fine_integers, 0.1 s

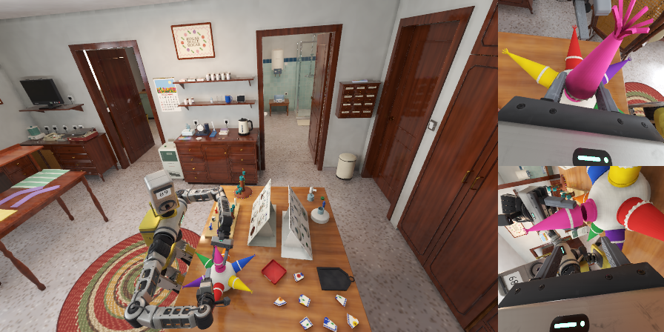R 336 -370 223, -9 93 -36, 4 -36 -93, 74. L 365 -266 199, -22 -69 -69, -95 30 0, 52. Base. Camera 571 -951 1176, -2 86 -51, 100 -2 -6
33646,-37006,22283,-19364,-995,546,7390,36522,-26631,19935,14300,-19588,6086,5171,0,0,0

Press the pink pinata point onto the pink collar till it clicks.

33650,-37008,22274,-19363,-995,551,7390,36580,-26610,19869,14304,-19590,6092,4185,-18,-2,-3
